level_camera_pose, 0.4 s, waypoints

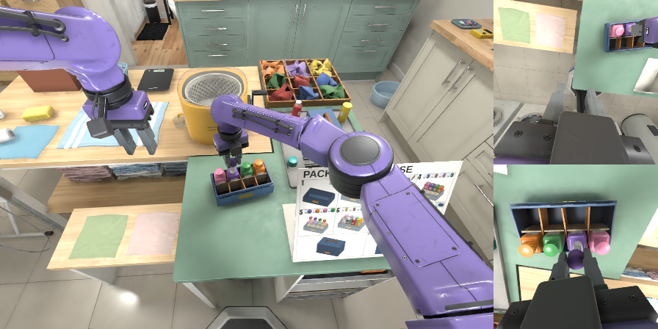R -46 573 460, 0 100 0, -90 0 -43, 26. L -226 352 323, 0 100 0, 100 0 0, 35. Base. Head 0 52. Camera 702, 0 79 62, 100 0 0
R488643365500600500410500457026 L444588331500600500600500500035 B500500500 E500500

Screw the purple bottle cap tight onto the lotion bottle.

R488644365500600500409500458000 L443588331 B500500501
